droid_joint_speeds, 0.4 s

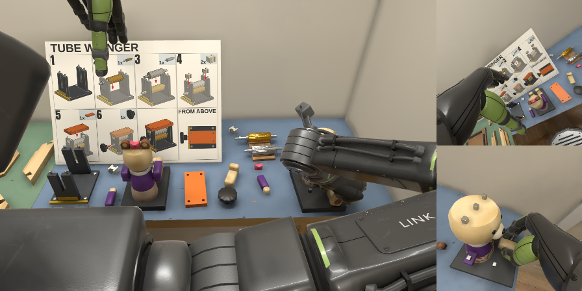R joints -7 108 -9 132 52 -85 153, 367 -472 43, 38 -4 -92, -5 -100 2, 15, tips 15 32 124, 24 61 125, 7 63 125, -10 43 56, -22 42 51. L joints 137 6 -78 89 100 -103 85, 353 -63 362, 0 0 -100, -100 0 0, 96, tips 15 12 123, 21 -106 124, 4 -106 125, -13 -107 122, -28 -104 102. Torso joints 283. Camera -109 -205 546, 78 -3 -62, -4 -100 0

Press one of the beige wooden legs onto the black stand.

[0.02, 0.01, -0.01, 0.00, 0.01, -0.01, 0.00, 1.00, 0.000, 0.000, 0.000, 0.000, 0.000, 0.000, -0.001, -0.003, -0.001, 0.000, 0.000, 0.000, 0.000, 0.000, 0.000, 0.00, 0.00, 0.00, 0.00, 0.00, 0.00, 0.00, 0.00, 0.000, 0.000, 0.000, 0.000, 0.000, 0.000, 0.000, 0.000, 0.000, 0.000, 0.000, 0.000, 0.000, 0.000, 0.000, 0.000]
